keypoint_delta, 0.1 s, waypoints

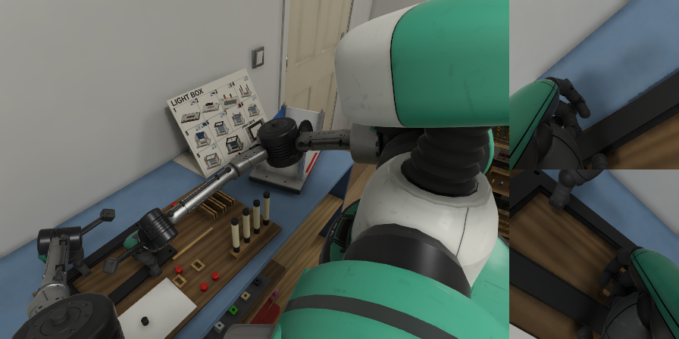R -278 639 440, 3 100 -2, -79 3 62, 32, tips 16 14 111, 16 79 110, 7 44 74, -10 40 66, -22 39 60. L -451 645 448, 0 100 1, 79 1 -62, 28, tips 16 -17 107, 16 -76 107, 6 -44 74, -10 -40 66, -21 -39 59. Base. Camera 1554, 0 60 80, 100 1 0

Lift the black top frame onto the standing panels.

R501505499496500506503499500t500505496i500497498m500500500r500500498l501500499 L501504500503500499496500504t500500500i500500500m500500500r500500500l500500500 B500500500
